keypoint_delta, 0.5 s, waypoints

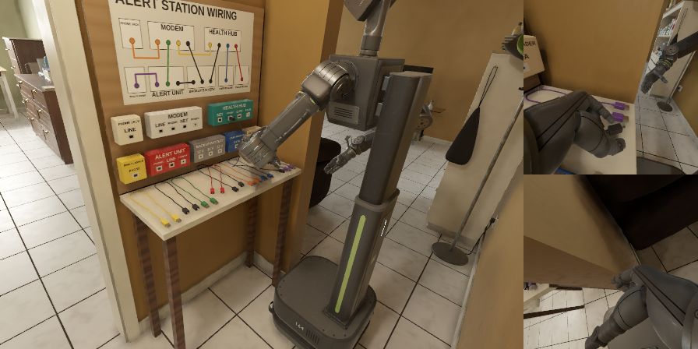R 407 568 1303, -61 33 -72, -38 68 63, 81, tips 13 -10 103, 18 89 104, 3 89 105, -11 90 102, -24 88 86. L 115 518 1174, 70 70 -14, -20 0 -98, 16, tips 13 -19 105, 13 -59 106, 5 -36 62, -8 -34 55, -18 -33 50. Base. Camera 1386, 3 44 90, 100 -7 0

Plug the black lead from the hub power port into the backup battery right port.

R500500500 L518524521500500499501500508t500500500i500500500m500500500l500500499 B500500500
